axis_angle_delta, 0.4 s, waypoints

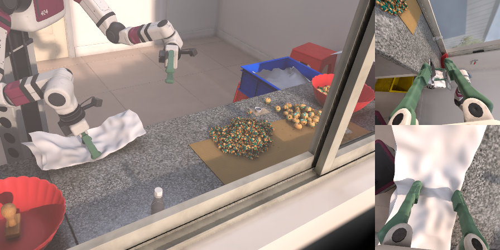R 416 -361 769, 23 22 -95, 71 -71 1, 68. L 575 -59 899, 22 -95 -21, 5 -20 98, 30. Camera 845 -1125 1433, -15 82 -56, 97 23 8

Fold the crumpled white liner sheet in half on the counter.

right position: -0.4 0.3 2.8; rotation: 0.93 -0.33 -0.13 0.4; gripper: 5.0
left position: 0.0 0.0 0.0
